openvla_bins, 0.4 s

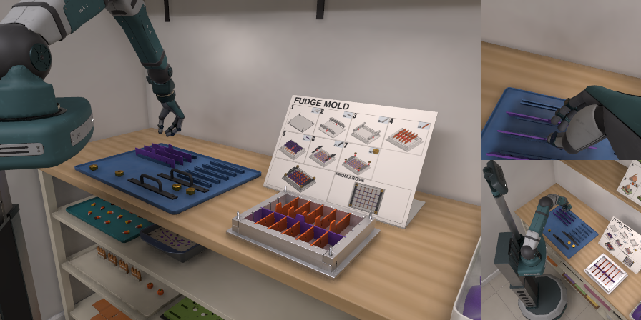R -276 -106 1381, -48 80 35, 79 21 58, 12, tips 15 33 125, 24 60 125, 6 60 125. Base. Camera 1309, 0 -95 -33

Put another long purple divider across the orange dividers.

129 140 154 160 89 77 33 128 128 128 128 128 128 128 129 128 128 128 128
